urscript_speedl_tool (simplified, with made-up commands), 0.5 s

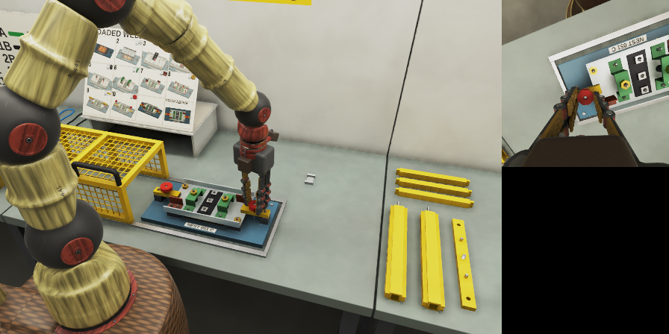R -4 702 790, 0 100 0, -82 0 57, 32. Camera 1603, -1 60 80, 100 2 0

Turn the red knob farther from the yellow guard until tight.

speedl(in_tool([0.001, 0.000, -0.005, 0.00, 0.00, -0.24]), a=5)
rq_move(173)
